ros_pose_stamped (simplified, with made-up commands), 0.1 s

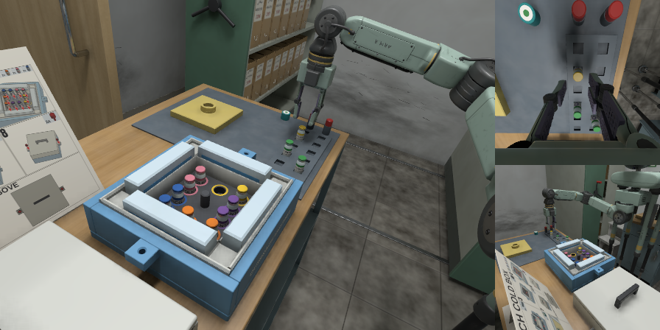R 664 -333 898, 0 1 -100, -100 0 0, 38. Base. Camera 488 452 1260, 31 -75 -58, -87 -47 13
pose: {position: {x: 0.6641, y: -0.3329, z: 0.8978}, orientation: {x: -0.709, y: 0.706, z: 0.003, w: 0.003}}
gripper: {position: 0.0383}
base: {forward: 0.0000, left: 0.0000, turn_left: 0.000}

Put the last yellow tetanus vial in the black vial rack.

pose: {position: {x: 0.6634, y: -0.3378, z: 0.8838}, orientation: {x: -0.709, y: 0.706, z: 0.000, w: 0.000}}
base: {forward: 0.0002, left: 0.0000, turn_left: 0.000}
